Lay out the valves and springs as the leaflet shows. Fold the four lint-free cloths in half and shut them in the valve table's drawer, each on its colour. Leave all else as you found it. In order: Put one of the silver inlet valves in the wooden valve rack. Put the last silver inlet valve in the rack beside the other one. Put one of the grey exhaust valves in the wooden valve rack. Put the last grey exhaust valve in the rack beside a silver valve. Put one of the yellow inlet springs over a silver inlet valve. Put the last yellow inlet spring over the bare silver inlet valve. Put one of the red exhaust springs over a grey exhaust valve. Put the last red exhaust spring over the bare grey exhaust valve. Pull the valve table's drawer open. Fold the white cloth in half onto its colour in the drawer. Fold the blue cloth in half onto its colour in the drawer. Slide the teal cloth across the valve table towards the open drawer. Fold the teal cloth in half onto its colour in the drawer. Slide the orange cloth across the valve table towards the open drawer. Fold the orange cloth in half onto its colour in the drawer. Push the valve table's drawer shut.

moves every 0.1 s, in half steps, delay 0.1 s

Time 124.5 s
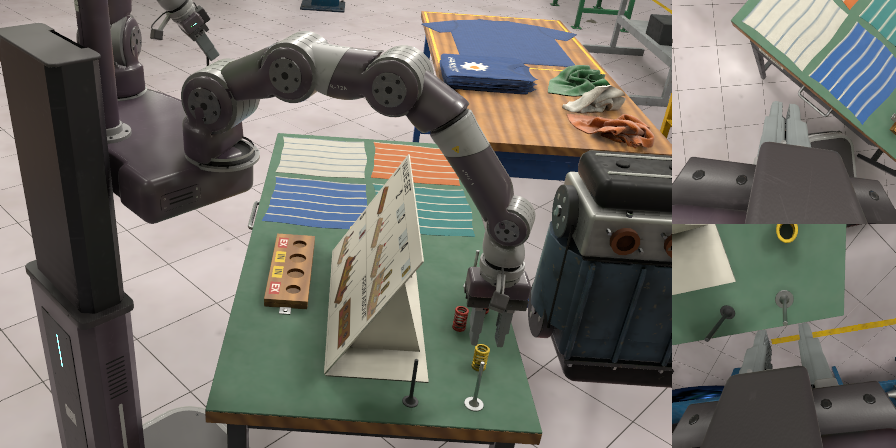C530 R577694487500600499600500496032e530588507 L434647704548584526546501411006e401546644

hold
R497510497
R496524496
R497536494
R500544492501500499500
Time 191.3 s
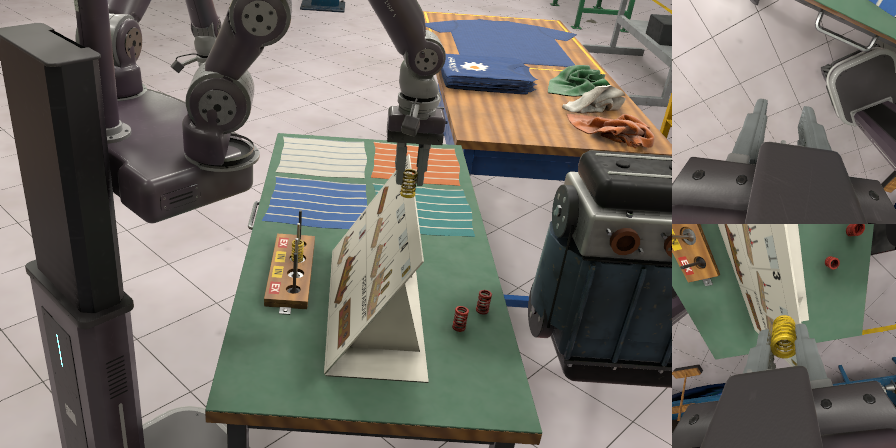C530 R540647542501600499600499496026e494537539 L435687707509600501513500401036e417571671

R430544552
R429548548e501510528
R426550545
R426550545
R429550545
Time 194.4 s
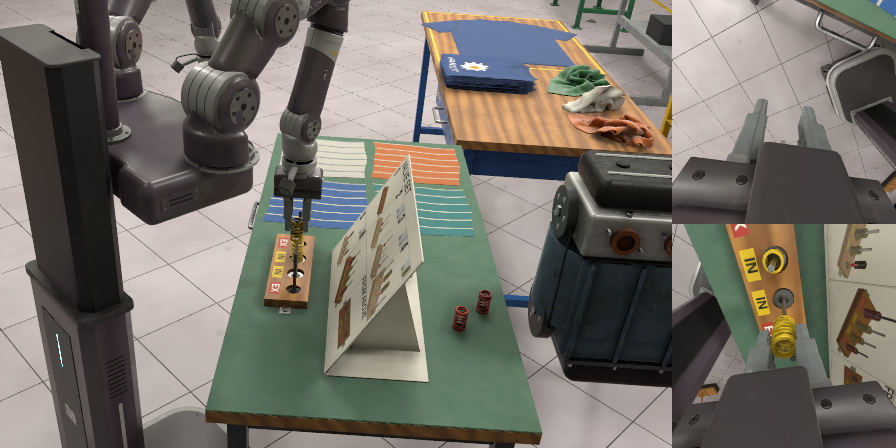C530 R494696574500600500600500496026e503569585 L435687707509600501513500401036e417571671

R500528497
R500528497
R500526497
R498528496
R498528496
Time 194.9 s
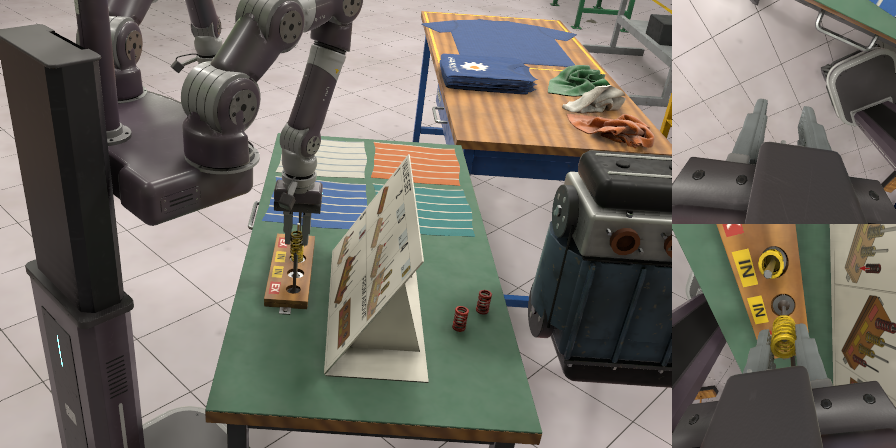C530 R494704574500600500600500496026e506578588 L435687707509600501513500401036e417571671

R500528497
R499528499
R499526499
R500524497
R500518497
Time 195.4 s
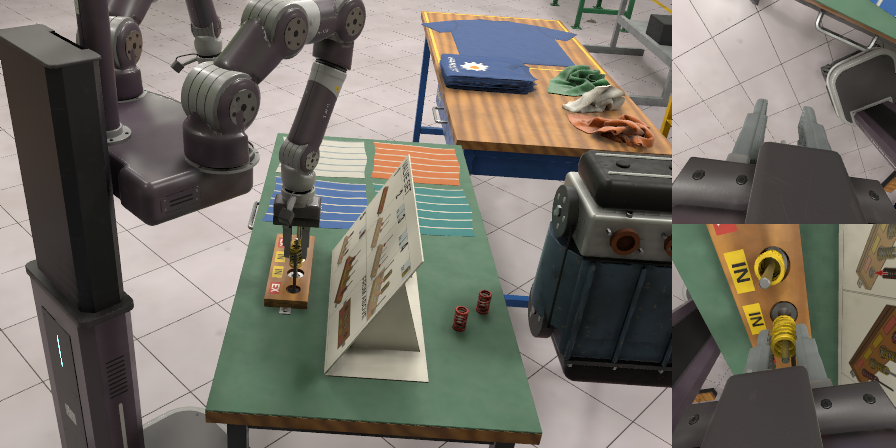C530 R494712574500600500600500496026e508588590 L435687707509600501513500401036e417571671

R501510499
R500504497
hold
hold
R499498499
hold
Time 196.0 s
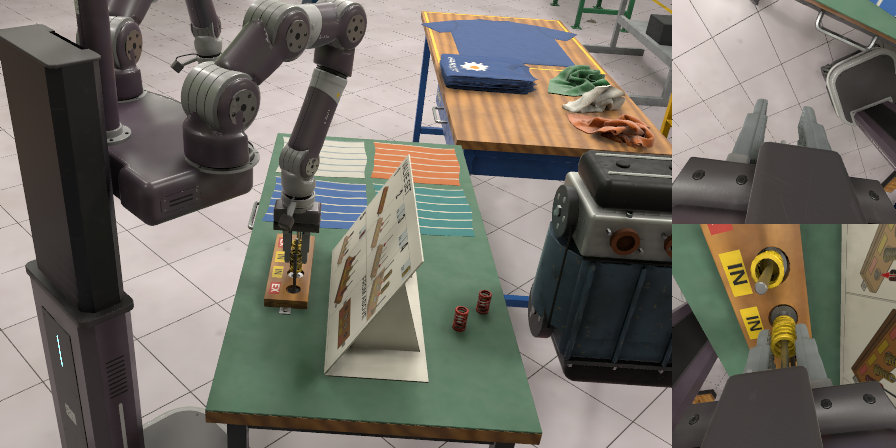C530 R494714574500600500600500496026e509591591 L435687707509600501513500401036e417571671

R499500499
R500504500
R500506500
R500506500
R500506497
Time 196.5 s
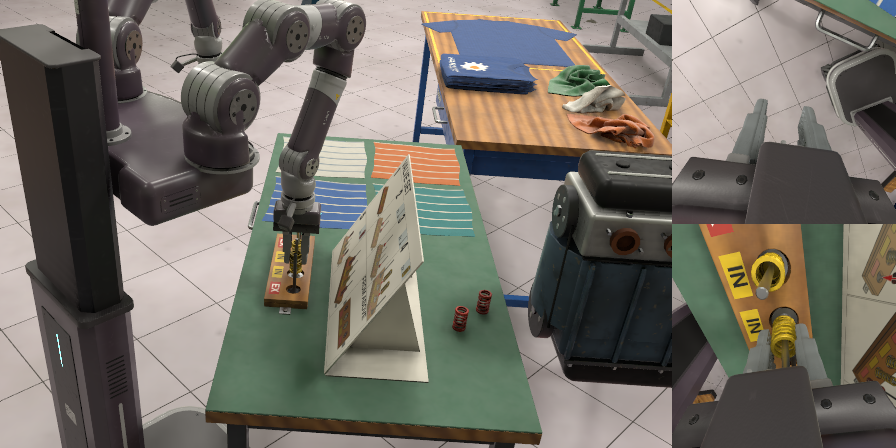C530 R494715575500600500600500496026e509592591 L435687707509600501513500401036e417571671

R500506497
R499506499
R499504499
R500502497
R500502497
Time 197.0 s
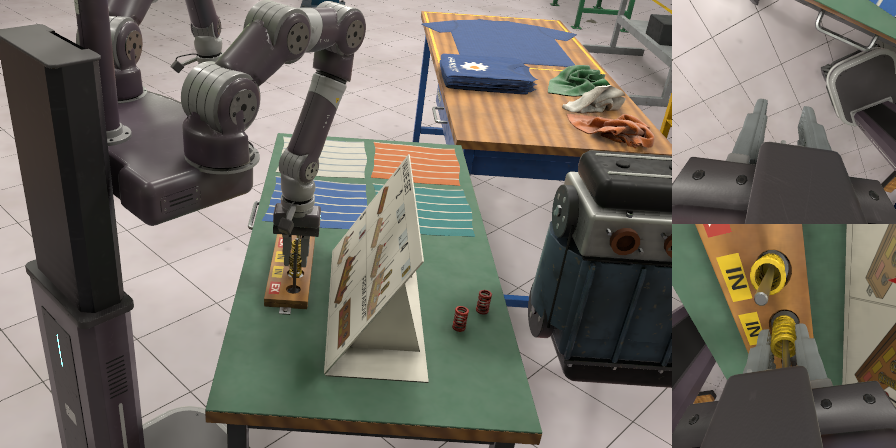C530 R494717574500600500600500496026e509594591 L435687707509600501513500401036e417571671

R500502497
R500502497
R500502497
R500502497
R500502497
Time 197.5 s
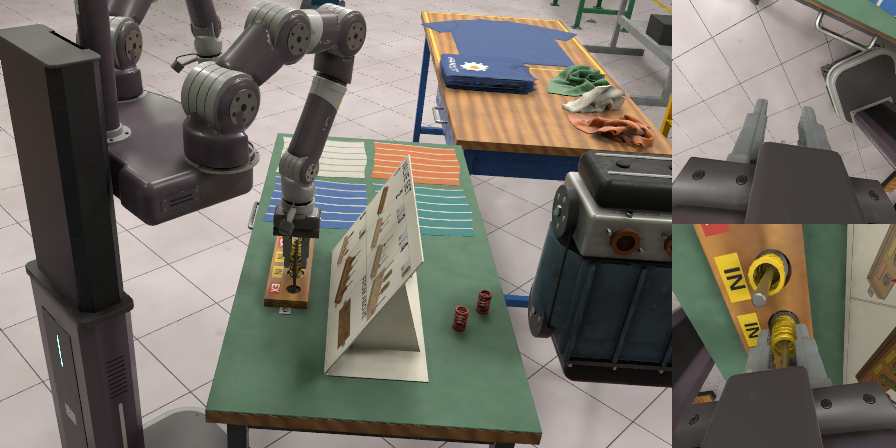C530 R494718574500600500600500496026e509595591 L435687707509600501513500401036e417571671

R500502497
R499502499
R499504499
R500498497
hold
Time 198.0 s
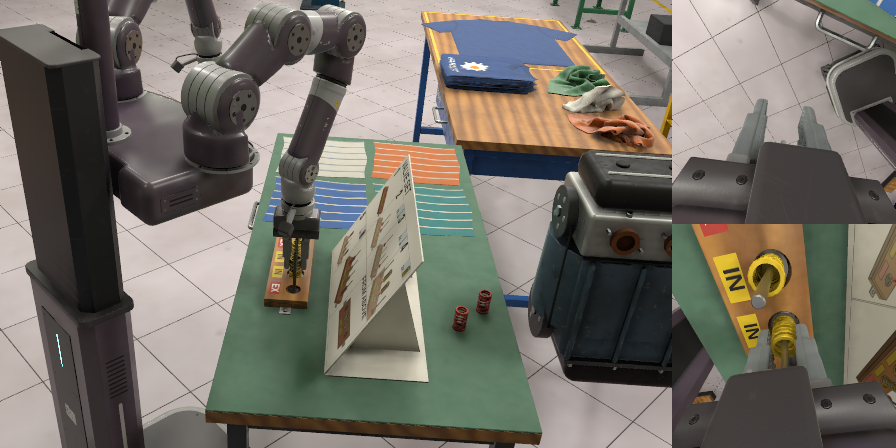C530 R494718574500600500600500496026e509596592 L435687707509600501513500401036e417571671

hold
hold
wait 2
R499500499500500500519
hold
hold
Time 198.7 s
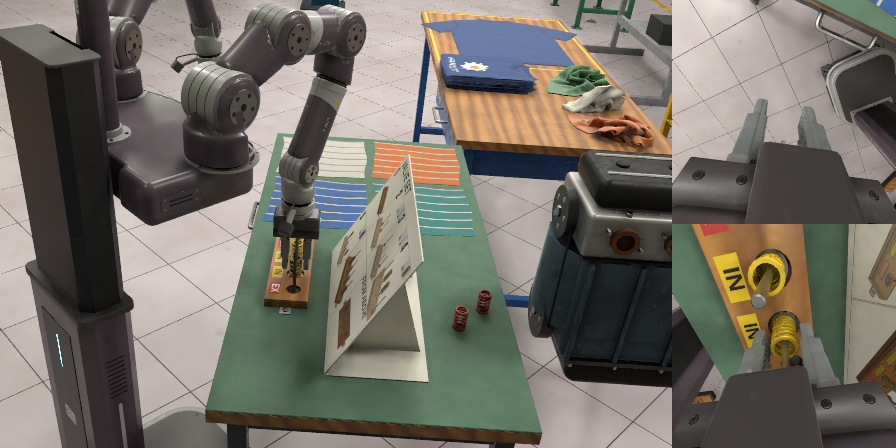C530 R494719574500600500600500496045e509596592 L435687707509600501513500401036e417571671

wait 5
R501494499
R500476500
R500454500
R501432499
R501418496
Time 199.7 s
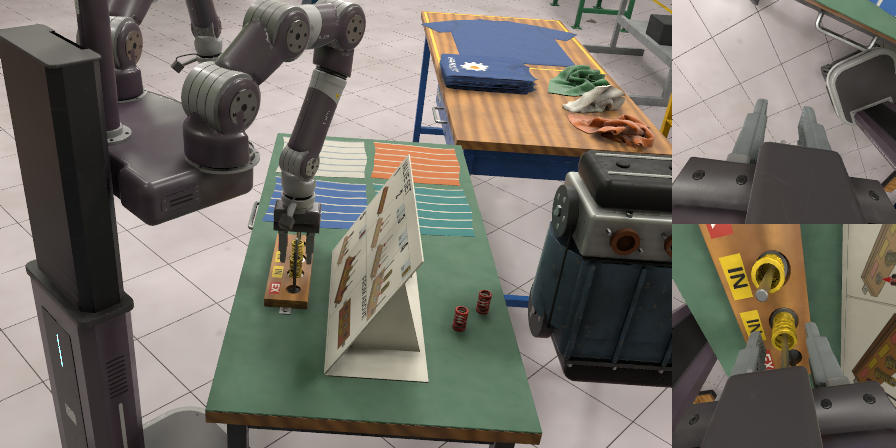C530 R494713575500600500600500496045e508590591 L435687707509600501513500401036e417571671

R501410496
R507408498
R524412498
R541420492
R551432488
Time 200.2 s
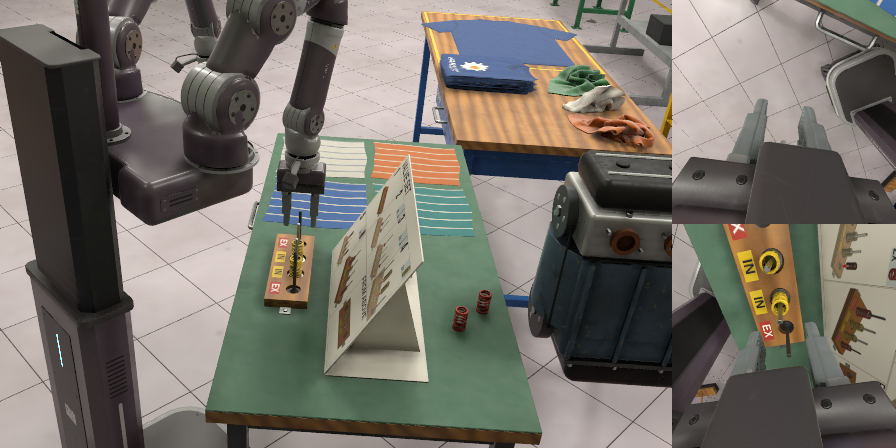C530 R496690575500600500600500496045e502563580 L435687707509600501513499401036e417571671

R552442486
R552448486
R549452489
R547454492e498468465 Le499500499
R552450489e491472461
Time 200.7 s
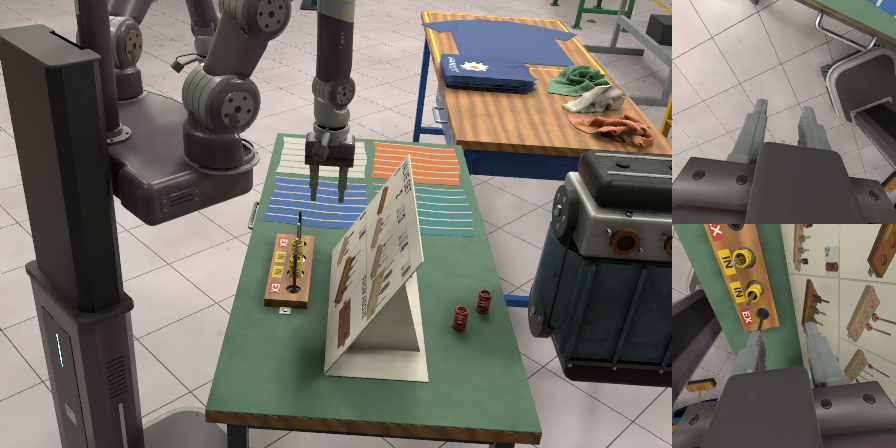C530 R511672571500600500600500496045e499546562 L435687707509600501513500401036e417571671

R560442483e481474454
R569436480
R573436479
R579452479
R584470481
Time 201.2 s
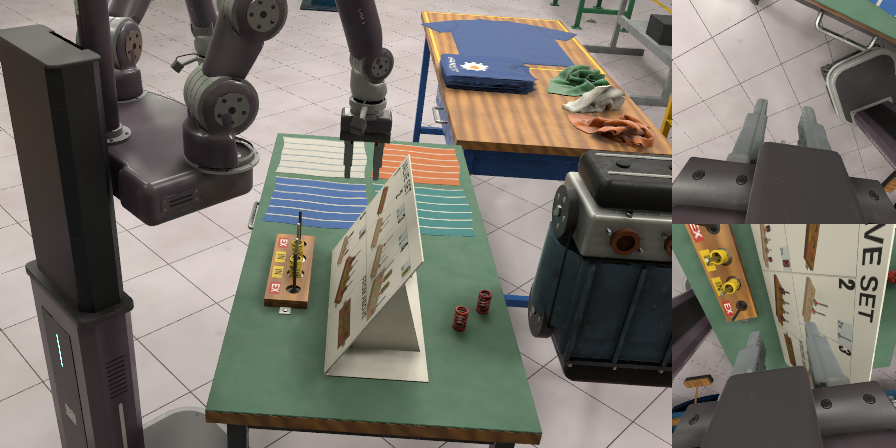C530 R527658568500600501600500496045e495541552 L435687707509600501513500401036e417572670

R589484483
R592492483
R590498484
R592500485
R593506487
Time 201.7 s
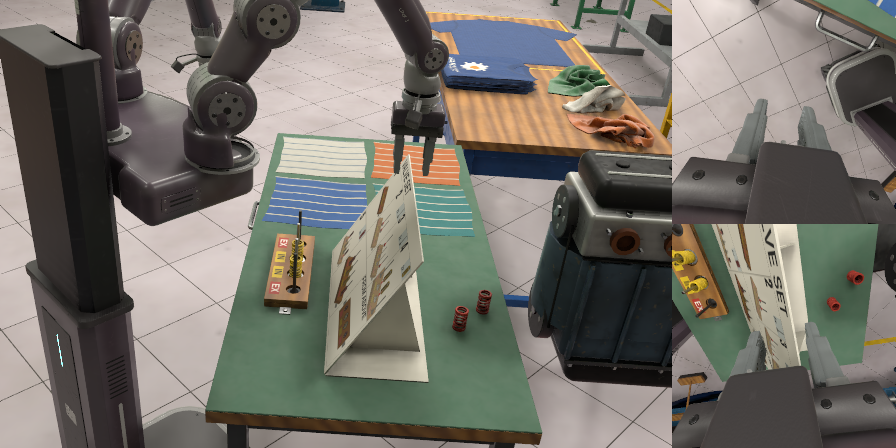C530 R550654564499600500600501496045e505546549 L435687707509600501513500401036e417572670

R592514485
R586530483
R580548483
R573560481
R566564483
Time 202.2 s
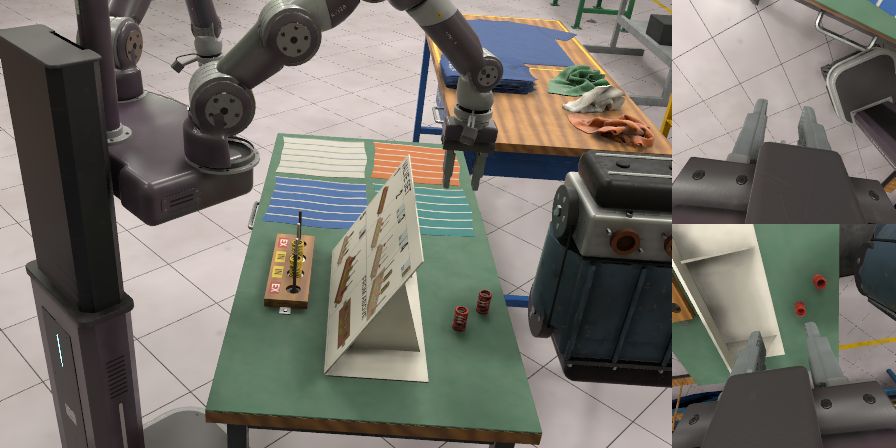C530 R576662559499600500600501496045e525564548 L435687707509600501513500401036e417572670

R558570486
R549576489
R541582489
R537582488
R527586490
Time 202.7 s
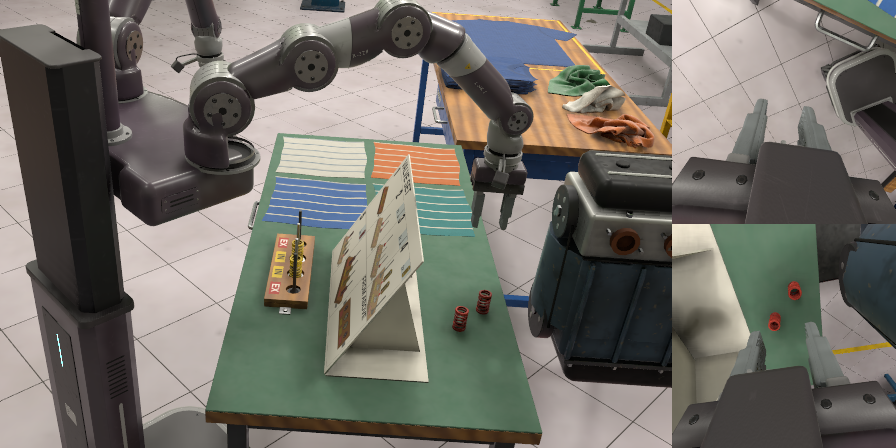C530 R590682556499600500600501496045e536586547 L435687707509600501513500401036e417572670

R511592494
R500590497
R499582499
R500566500
R499550499
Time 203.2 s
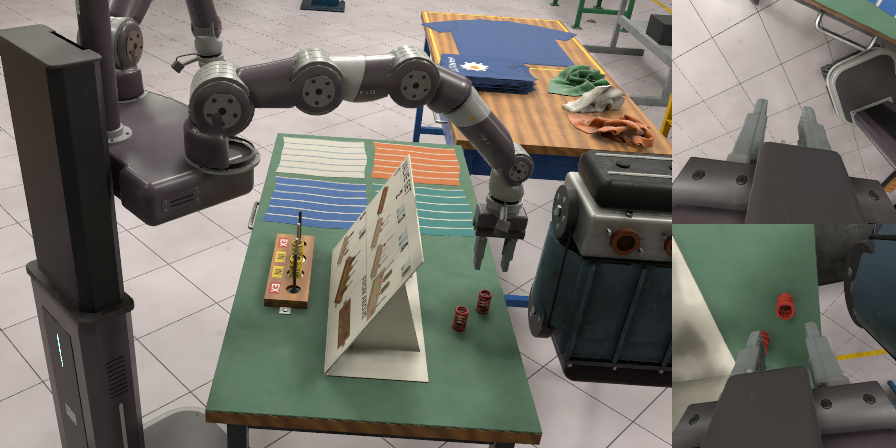C530 R593703555499600500600501496045e540602547 L435687707509600501513500401036e417572670

R499528499
R499510499
hold
R497498500500500500500
hold
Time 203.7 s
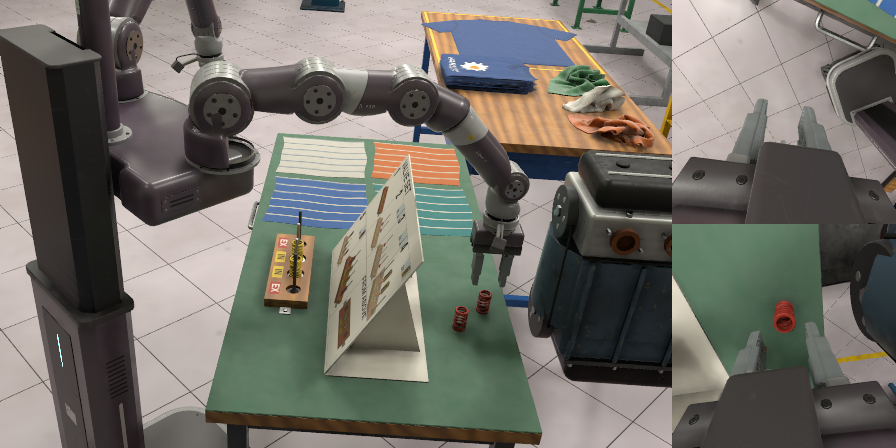C530 R593710555500600500600500496045e540609547 L435687707509600501513500401036e417572670

R499498499
R501508499
R503522500
R501532501
R499534501
R497534500
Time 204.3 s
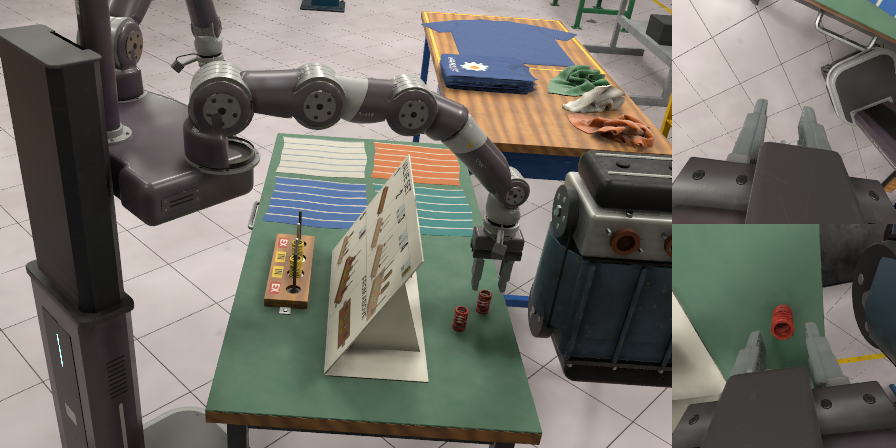C530 R594715555499600500600501496045e540614547 L435687707509600501513500401036e417572670

R499532501
R499524501
hold
hold
hold
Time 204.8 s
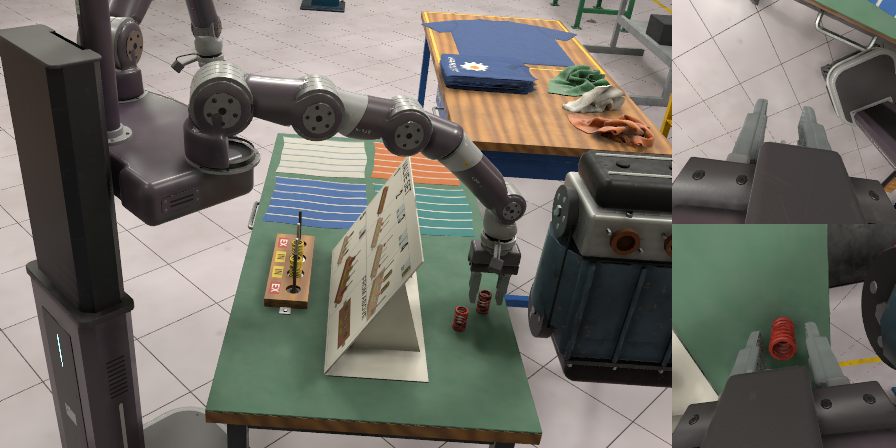C530 R594722556499600500600501496045e539623547 L435687707509600501513500401036e417572670

hold
hold
hold
R494496500
hold
hold
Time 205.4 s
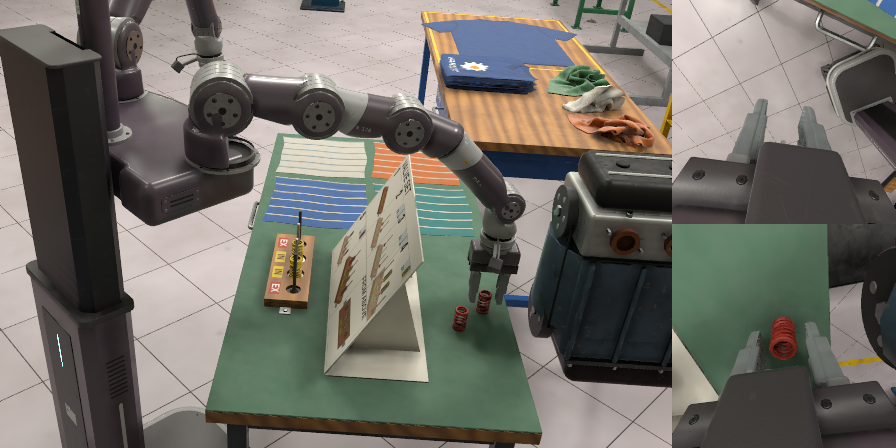C530 R594722556500600500600500496045e539622547 L435687707509600501513500401036e417572670

R496498499500500500495
hold
R496498499500500500495
hold
R497498500501500499495
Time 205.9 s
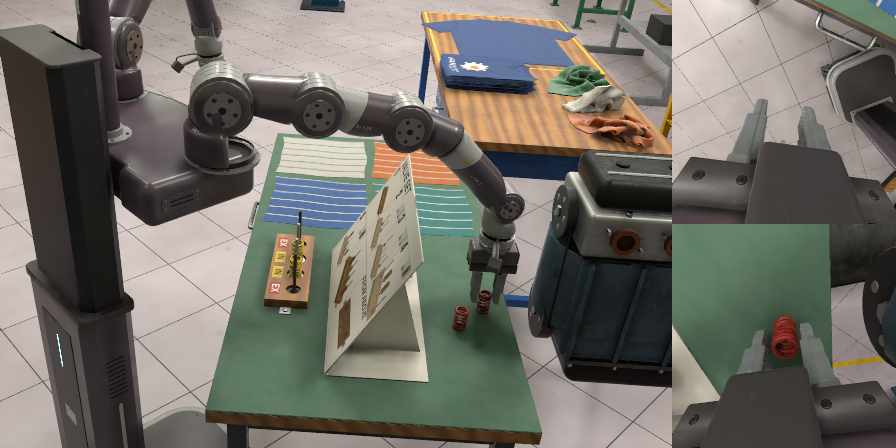C530 R593722556499600500600501496035e539621548 L435687707509600501513500401036e417572670

hold
R499498499500500500495
hold
R499498499500500500495
hold
R499498499500500500495
hold
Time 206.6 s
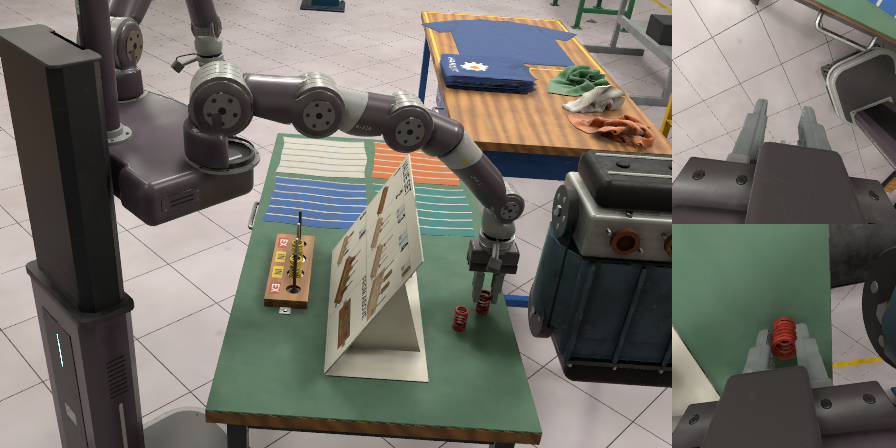C530 R594722556500600500600500496026e540621547 L435687707509600501513500401036e417572670

hold
R497476497
R497450497
R499424499
R500410500
R500404500
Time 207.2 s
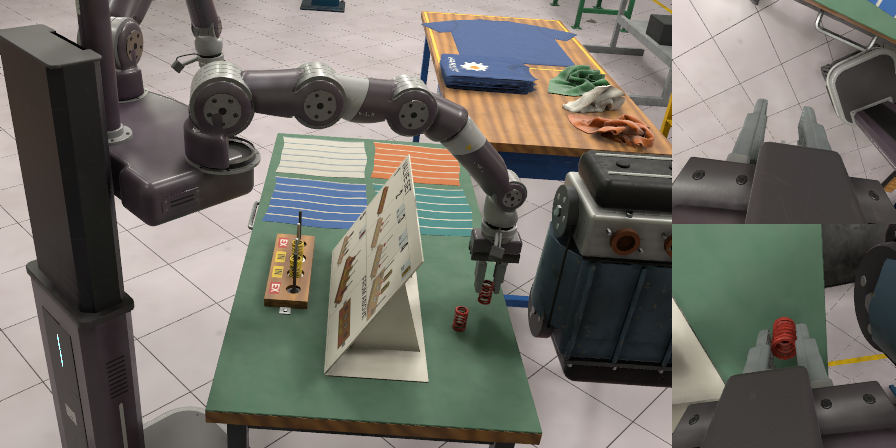C530 R594710555500600500600500496026e540606547 L435687707509600501513500401036e417572670

R497406500
R486406500499500501500
R475406501
R468406505
R462408508
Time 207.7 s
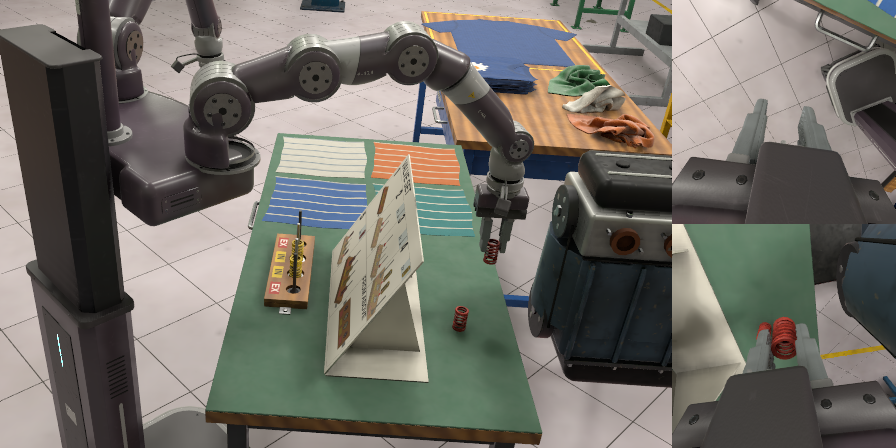C530 R592688556501600500600499496026e537588547 L435687707509600501513500401036e417572670

R456410511
R451412517e462418508
R445420522
R441428527
R440434528
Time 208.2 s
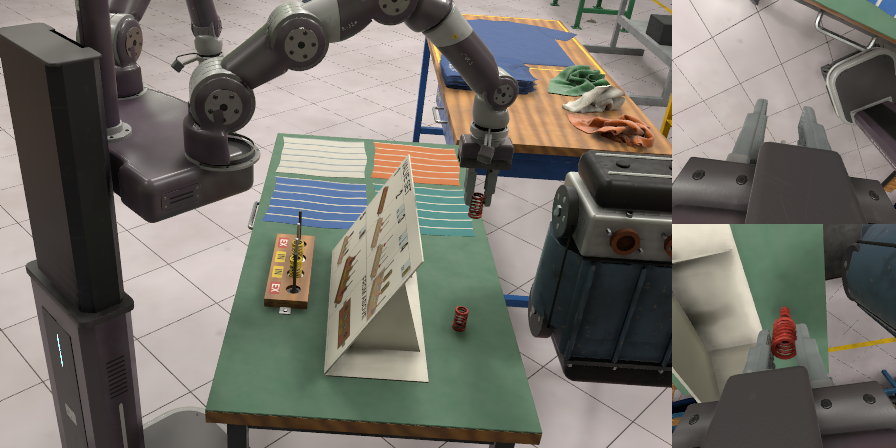C530 R578663561501600499600499496026e523561550 L435687707509600501513500401036e417571671

R443434528
R436440530
R429448534
R422464538
R417482543
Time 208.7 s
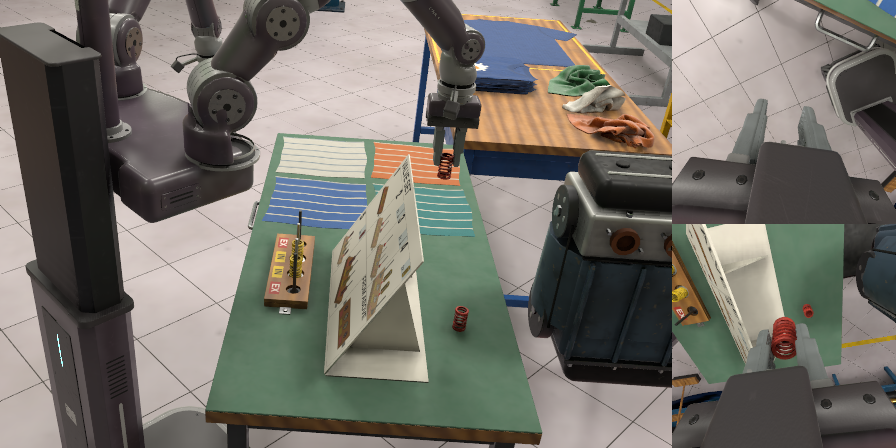C530 R563649568501600499600499496026e510549552 L435687707509600501513500401036e417571671

R415494543
R415500543
R416512541
R417526540
R424540538
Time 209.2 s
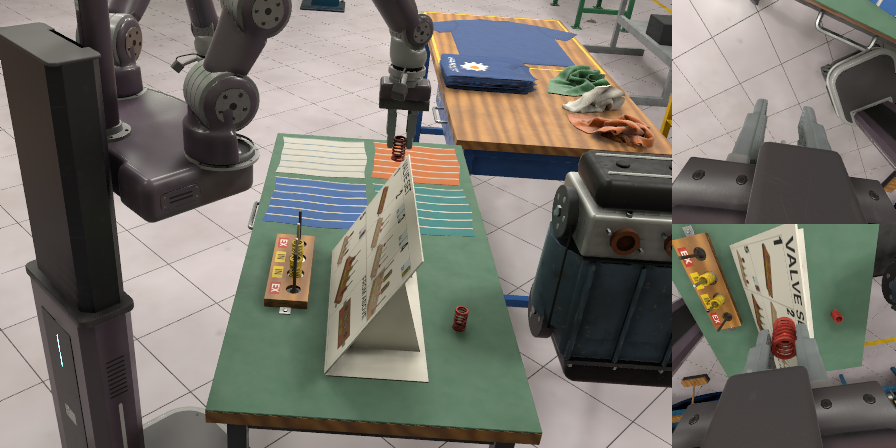C530 R539649581501600499600499496026e496541558 L435687707509600501513500401036e417571671

R431548537
R430554535
R429554537
R429550534
R429546531
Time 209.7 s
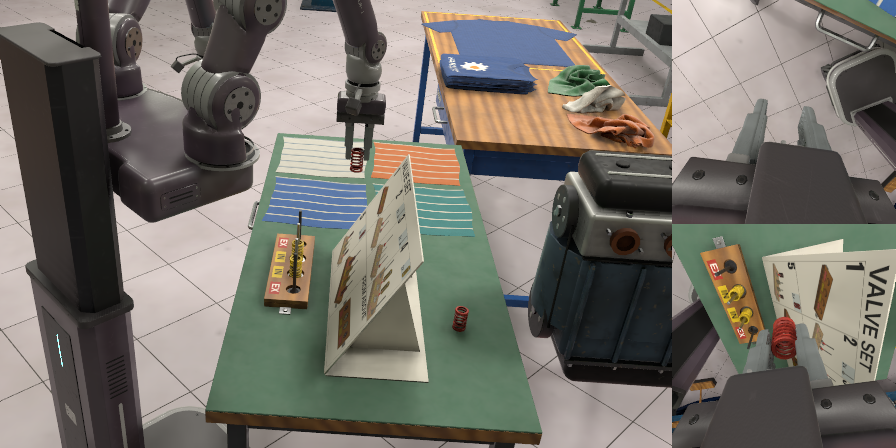C530 R520662592500600499600500496026e493546569 L435687707509600501513500401036e417571671

R429548531
R429550534
R430554535
R434558534e483540567 Le499502499
R448562525
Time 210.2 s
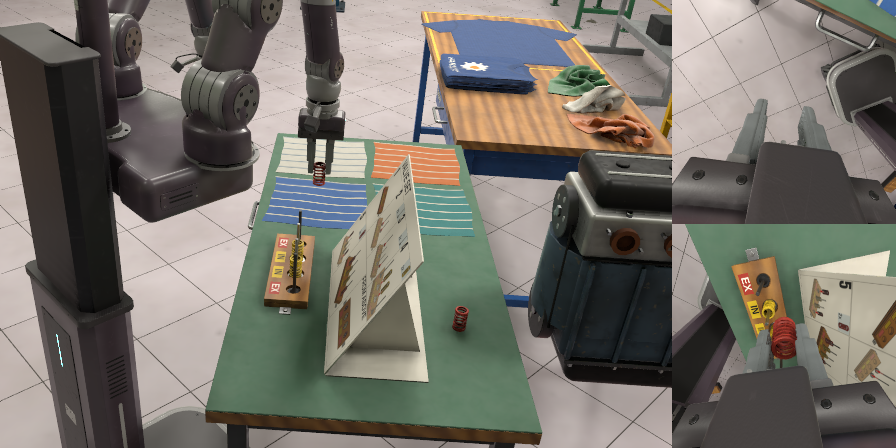C530 R503675601500600499600500496026e489552580 L435687707509600501513500401036e417571671

R465562516
R482554507
R496542502
R500522497
hold
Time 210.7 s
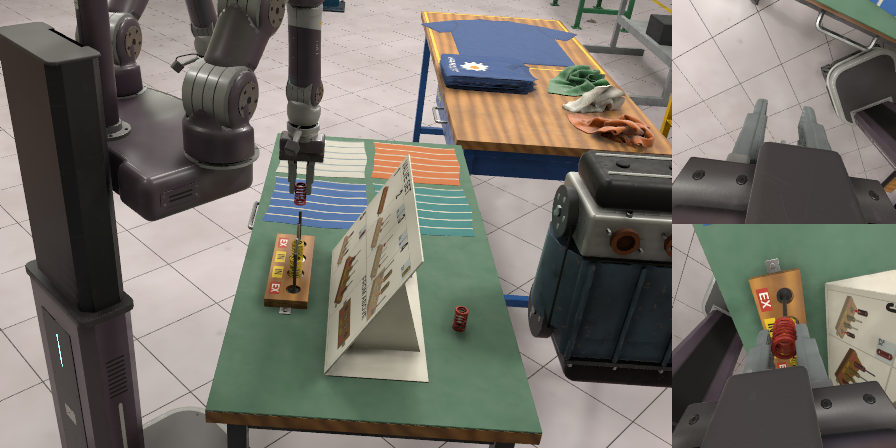C530 R495690605500600499600500496026e489564593 L435687707509600501513500401036e417571670

hold
hold
hold
hold
R501500496
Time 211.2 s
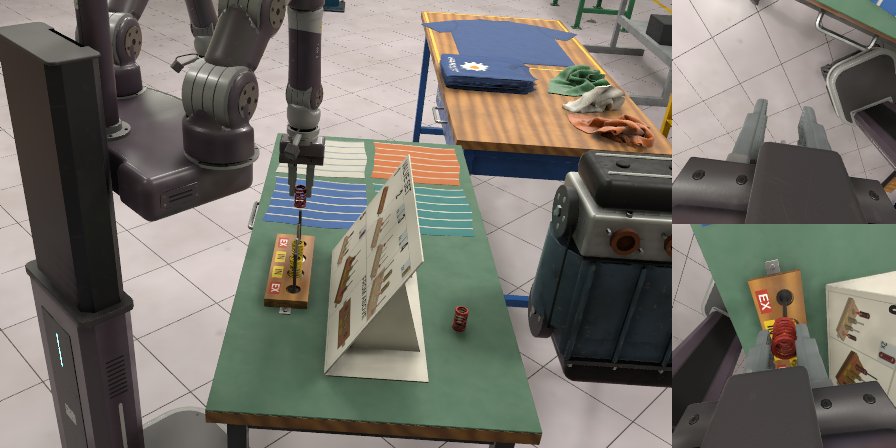C530 R495691605500600499600500496026e489565593 L435687707509600501513500401036e417571670

R503500494
R501500496
hold
hold
R501506499
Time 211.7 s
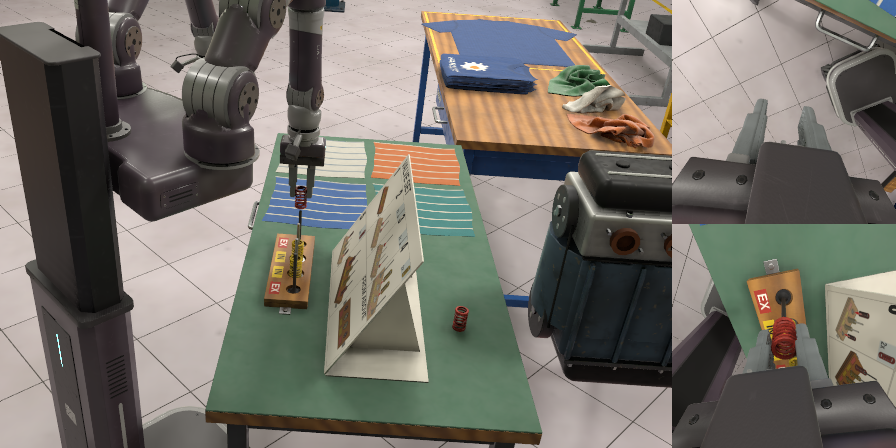C530 R495691605500600499600500496026e489565593 L435687707509600501513500401036e417571670

R501514499
R501522499
R500526500
R500528500
R499528499
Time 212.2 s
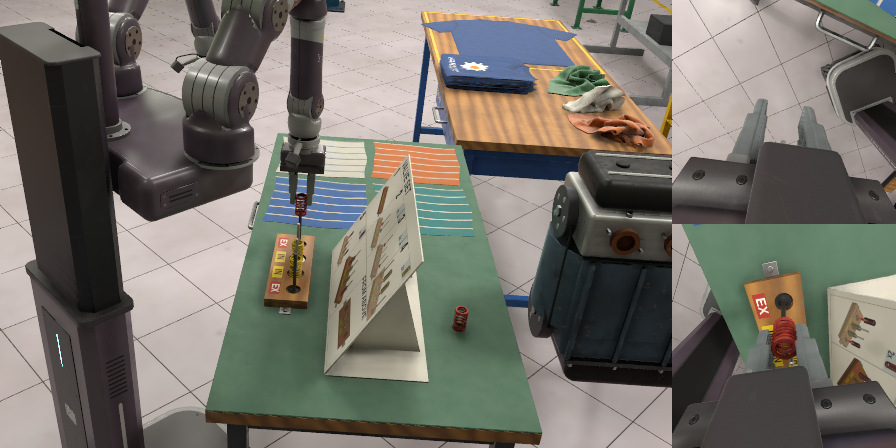C530 R495697605500600499600500496026e490570596 L435687707509600501513500401036e417571670

R499528499e500530503 Le503502503
R498528496e497530497 Le503502503
R498526493e498528496 Le503502503
R500526494e500528497 Le503500503
R500528497
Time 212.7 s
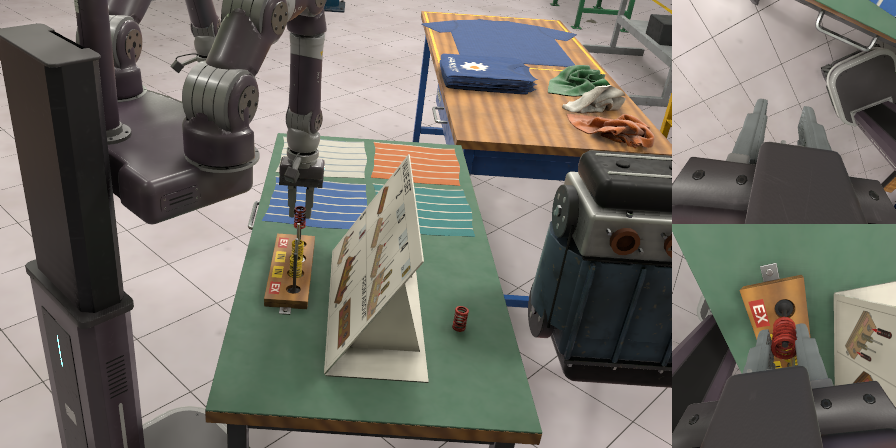C530 R495705605500600499600500496026e491578597 L435687707509600501513500401036e417571671

R501530499
R501528499
R500522497
R498516496
R498512496
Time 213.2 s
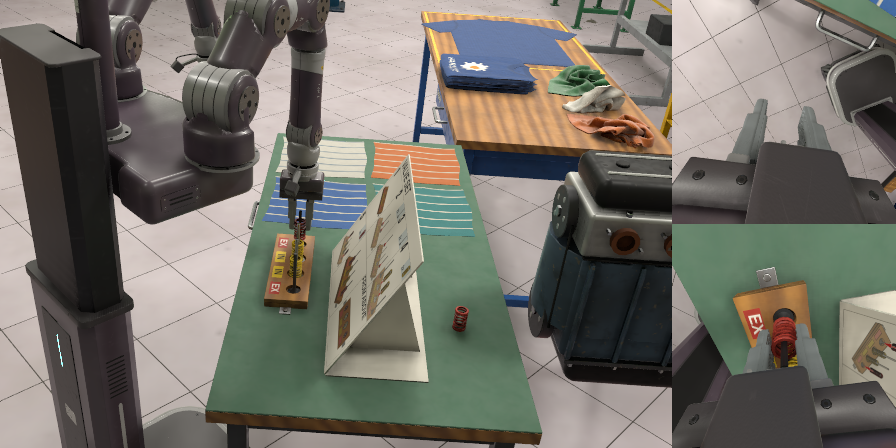C530 R495713605500600499600500496026e492586598 L435687707509600501513500401036e417571671

hold
R501500499
hold
hold
hold
R499502499
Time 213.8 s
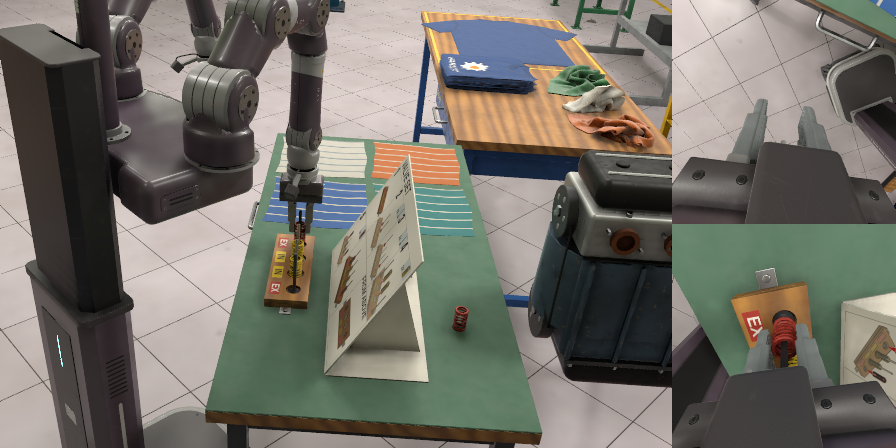C530 R495714605500600499600500496026e492587599 L435687707509600501513500401036e417571671

R499504499
R500506500
R501506499
R501506499
R500506497
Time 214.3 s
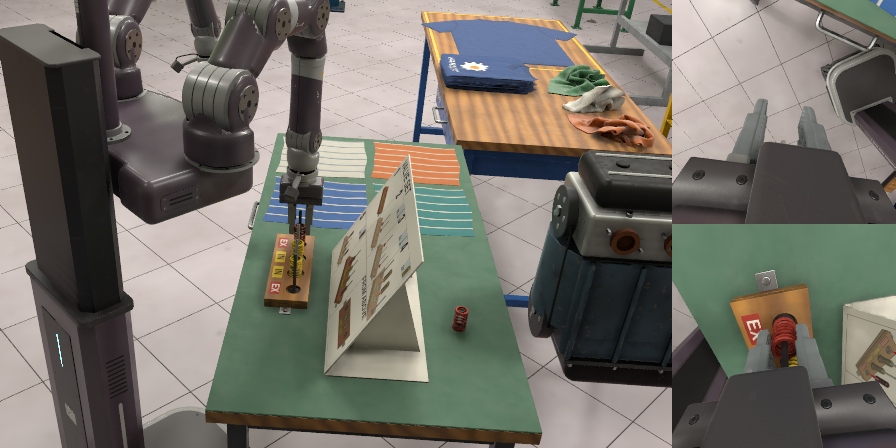C530 R495716605500600499600500496026e492589599 L435687707509600501513500401036e417571671

R497504497
R497502497
R500502497
R501502496
R501502496
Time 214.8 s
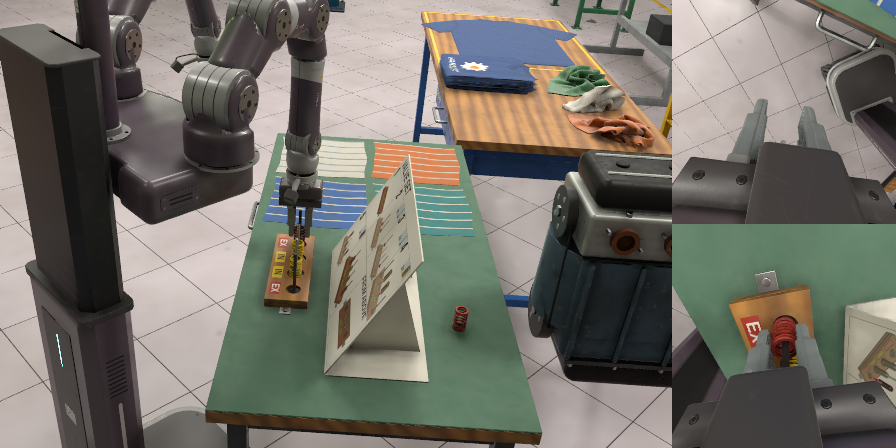C530 R495717605500600499600500496026e492590600 L435687707509600501513500401036e417571671

R500502497
R500502497
R501502499
hold
R500498497
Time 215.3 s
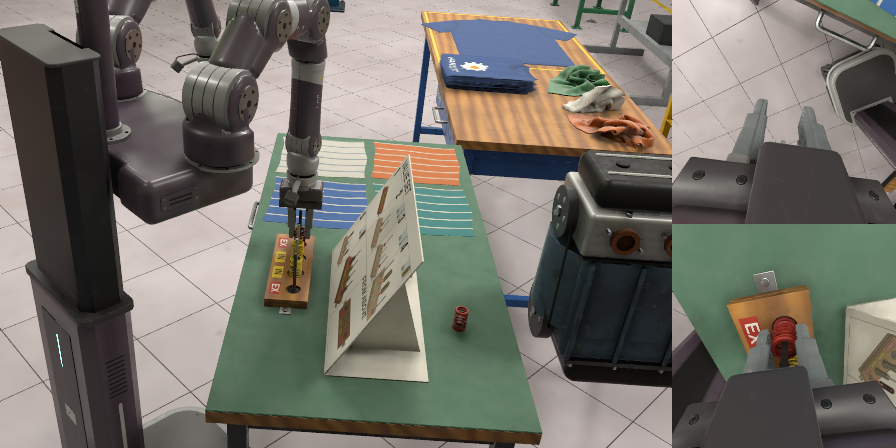C530 R495718605500600499600500496026e492591600 L435687707509600501513500401036e417571671

hold
hold
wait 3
R500498497500500500519
hold
hold
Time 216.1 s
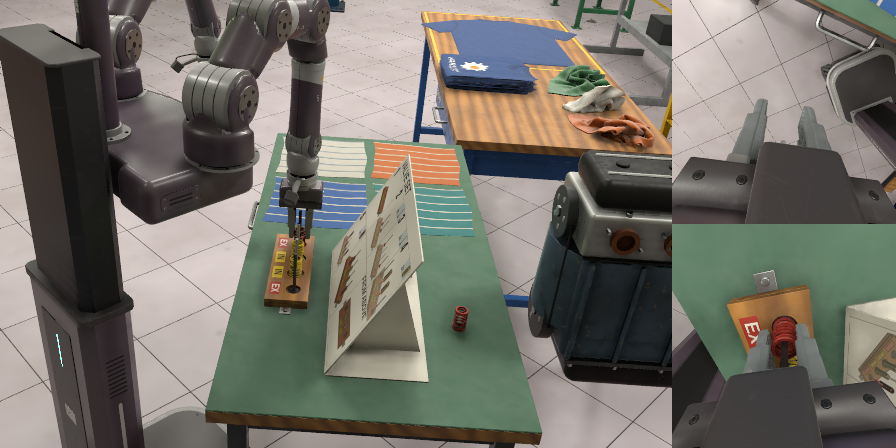C530 R495718605500600499600500496041e492591600 L435687707509600501513500401036e417571671

hold
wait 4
R499494499
R499474499
R497450500
R499428499
